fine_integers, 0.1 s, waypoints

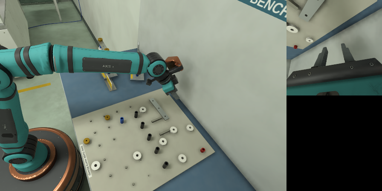R 814 -402 131, 49 -38 -78, 61 79 0, 42. Base. Camera 304 -654 701, 48 45 -75, 76 -64 10
81428,-40170,13128,8083,23595,-2806,4178,0,0,0

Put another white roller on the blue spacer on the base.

80198,-51290,9379,8087,23493,-2801,4478,-14,-22,-12
